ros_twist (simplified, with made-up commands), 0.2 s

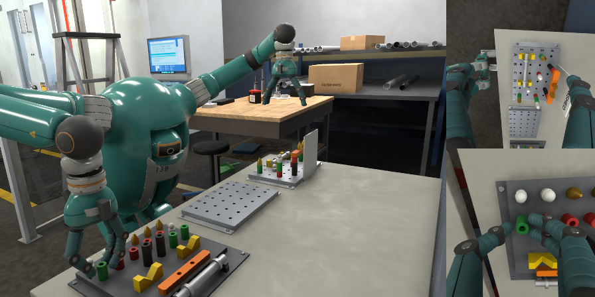R 429 -483 42, -1 -1 -100, 0 100 -1, 21, tips 0 -19 145, 12 18 147, -12 18 147. L 417 333 226, 0 0 -100, 100 -1 0, 126, tips 0 75 145, 12 -74 147, -12 -74 147. Base. Camera 908 -757 390, -56 78 -27, 82 57 -4

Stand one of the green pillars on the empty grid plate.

right_twist: {linear: {x: 0.000, y: 0.000, z: -0.002}, angular: {x: 0.00, y: 0.00, z: 0.00}}
right_gripper: {position: 0.011}
right_thumb: {thumb_x: 0.000, thumb_y: 0.024, thumb_z: 0.001}
right_index: {index_x: 0.000, index_y: -0.027, index_z: -0.001}
right_middle: {middle_x: 0.000, middle_y: -0.027, middle_z: -0.001}
left_twist: {linear: {x: 0.000, y: 0.000, z: 0.000}, angular: {x: 0.00, y: 0.00, z: 0.00}}
left_gripper: {position: 0.126}
left_thumb: {thumb_x: 0.000, thumb_y: 0.000, thumb_z: 0.000}
left_index: {index_x: 0.000, index_y: 0.000, index_z: 0.000}
left_middle: {middle_x: 0.000, middle_y: 0.000, middle_z: 0.000}
cmd_vel: {linear: {x: 0.000, y: 0.000}, angular: {z: 0.00}}
